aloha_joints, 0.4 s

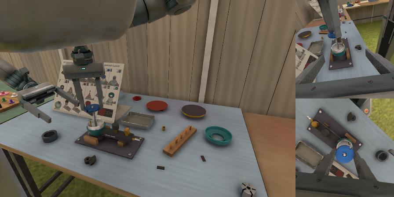R joints 79 -16 -114 106 -107 74 -86, 305 184 157, 0 0 -100, -53 85 0, 57. L joints 27 80 -89 105 164 -44 37, 272 307 130, 0 -91 -41, -100 0 0, 128. Torso joints 941. Base. Camera -105 -228 431, 83 36 -42, 38 -92 -2
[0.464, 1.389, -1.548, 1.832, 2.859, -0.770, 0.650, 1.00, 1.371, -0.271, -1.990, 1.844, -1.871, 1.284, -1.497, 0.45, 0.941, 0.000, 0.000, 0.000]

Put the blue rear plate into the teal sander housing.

[0.464, 1.388, -1.548, 1.832, 2.859, -0.770, 0.650, 1.00, 1.354, -0.272, -2.008, 1.829, -1.888, 1.274, -1.500, 0.40, 0.941, 0.000, 0.000, 0.000]
